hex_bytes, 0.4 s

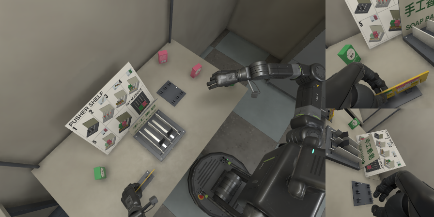R 262 803 446, -36 90 24, -92 -30 -25, 13, tips 15 33 124, 24 61 125, 6 61 125, -10 41 66, -22 39 59. L -117 937 -47, 20 95 23, 76 0 -65, 0, tips 16 -40 124, 25 -53 126, 7 -54 125, -10 -40 59, -21 -40 53. Base. Camera 995, 0 93 37, 100 0 0

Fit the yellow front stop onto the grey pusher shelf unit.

800800800800800800DDD800800800800800800800800800800800800800800800BDA7DF7C2800800800FF48008008008008008008008008008017FA7F17FC7F27F8800800800
